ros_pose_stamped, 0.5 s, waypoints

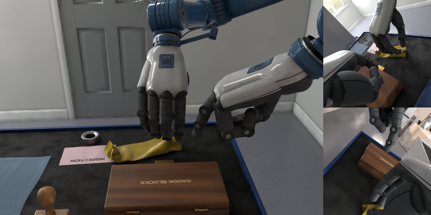R 661 135 53, 0 1 -100, 10 99 1, 15, tips 22 48 177, 30 84 178, 6 85 178, -18 86 173, -39 88 155. L 553 327 117, 4 -2 -100, -90 42 -4, 0, tips 47 -111 134, 41 -156 172, 8 -57 90, -14 -54 83, -31 -53 77. Camera 702 853 453, -1 -90 -43, -100 3 -2
right_pose: {position: {x: 0.6608, y: 0.1353, z: 0.0530}, orientation: {x: -0.052, y: -0.999, z: -0.005, w: 0.002}}
right_gripper: {position: 0.0154}
right_thumb: {thumb_x: 0.0216, thumb_y: 0.0481, thumb_z: 0.1768}
right_index: {index_x: 0.0297, index_y: 0.0845, index_z: 0.1777}
right_middle: {middle_x: 0.0057, middle_y: 0.0851, middle_z: 0.1777}
right_ring: {ring_x: -0.0180, ring_y: 0.0855, ring_z: 0.1730}
right_little: {little_x: -0.0395, little_y: 0.0883, little_z: 0.1549}
left_pose: {position: {x: 0.5527, y: 0.3266, z: 0.1168}, orientation: {x: -0.536, y: 0.844, z: -0.018, w: 0.012}}
left_gripper: {position: 0.0000}
left_thumb: {thumb_x: 0.0466, thumb_y: -0.1112, thumb_z: 0.1338}
left_index: {index_x: 0.0407, index_y: -0.1560, index_z: 0.1723}
left_middle: {middle_x: 0.0075, middle_y: -0.0574, middle_z: 0.0903}
left_ring: {ring_x: -0.0142, ring_y: -0.0536, ring_z: 0.0832}
left_little: {little_x: -0.0309, little_y: -0.0531, little_z: 0.0772}

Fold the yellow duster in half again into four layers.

right_pose: {position: {x: 0.6567, y: 0.1358, z: 0.0240}, orientation: {x: -0.068, y: -0.998, z: -0.008, w: -0.002}}
right_gripper: {position: 0.0150}
right_thumb: {thumb_x: 0.0215, thumb_y: 0.0471, thumb_z: 0.1764}
right_index: {index_x: 0.0297, index_y: 0.0846, index_z: 0.1777}
right_middle: {middle_x: 0.0057, middle_y: 0.0852, middle_z: 0.1777}
right_ring: {ring_x: -0.0180, ring_y: 0.0855, ring_z: 0.1731}
right_little: {little_x: -0.0394, little_y: 0.0882, little_z: 0.1549}
left_pose: {position: {x: 0.5527, y: 0.3269, z: 0.1167}, orientation: {x: -0.536, y: 0.844, z: -0.018, w: 0.012}}
left_thumb: {thumb_x: 0.0465, thumb_y: -0.1111, thumb_z: 0.1338}
left_index: {index_x: 0.0406, index_y: -0.1551, index_z: 0.1727}
left_middle: {middle_x: 0.0076, middle_y: -0.0574, middle_z: 0.0902}
left_ring: {ring_x: -0.0137, ring_y: -0.0539, ring_z: 0.0830}
left_little: {little_x: -0.0312, little_y: -0.0531, little_z: 0.0771}
